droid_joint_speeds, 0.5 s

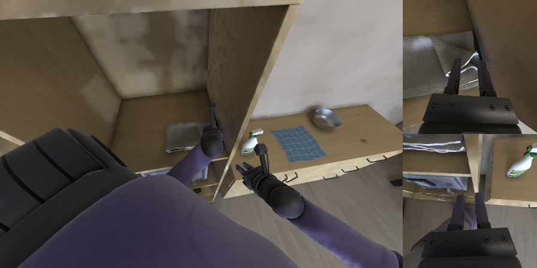R joints 46 39 -91 116 14 -39 -136, 296 24 1301, 43 61 -66, 82 -58 0, 17. L joints -4 5 -13 114 -30 -68 -137, 369 189 1315, 71 36 -60, 45 -89 0, 26. Torso joints 836. Head 35 55. Camera 74 41 1748, 47 33 -82, 57 -82 0

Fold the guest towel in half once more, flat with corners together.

[0.00, 0.00, 0.00, 0.00, 0.00, 0.00, 0.00, 0.76, -0.04, 0.04, 0.07, 0.03, 0.10, 0.01, 0.02, 0.57, 0.000, 0.00, 0.00]
